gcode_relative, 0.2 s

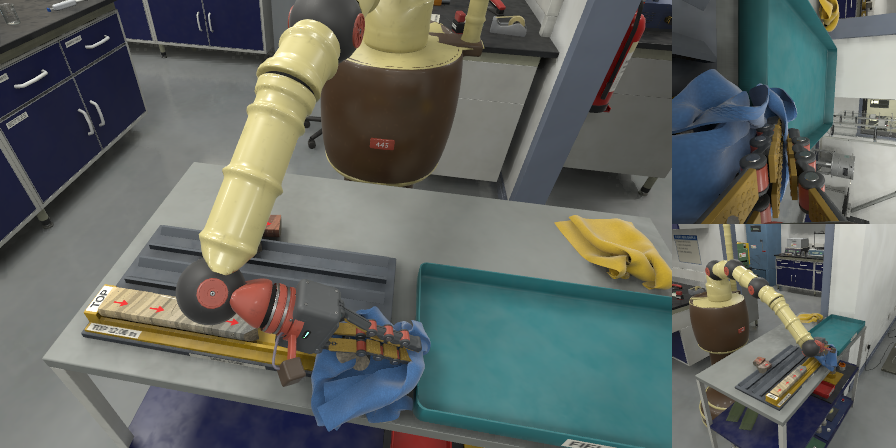R 779 69 70, -13 91 -40, -6 39 92, 4. Base. Camera 1110 5 583, -74 -9 -67, -15 99 3

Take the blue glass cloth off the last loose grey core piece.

G91 G1 X-0.2 Y0.7 Z0.8 A1.2 B0.4 C-0.1 S0.0
